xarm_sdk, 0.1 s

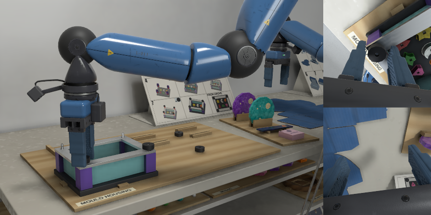R 485 -272 141, 0 0 -100, 0 100 0, 94. L 330 634 87, 0 0 -100, 68 -74 0, 36. Base. Camera -318 960 345, 76 -62 -21, -63 -77 1
right.set_servo_cartesian([485.4, -271.6, 141.4, -180.0, 0.0, -180.0])
right.set_gripper_position(850)
left.set_servo_cartesian([329.7, 634.5, 87.1, -180.0, -0.1, 42.5])
left.set_gripper_position(328)
base.move(0.0, 0.0, 0.0)

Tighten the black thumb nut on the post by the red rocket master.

right.set_servo_cartesian([485.5, -271.6, 141.3, -180.0, 0.0, -180.0])
left.set_servo_cartesian([329.6, 634.4, 87.1, -179.9, 0.0, 42.9])
left.set_gripper_position(3)
base.move(0.0, -0.1, 0.0)
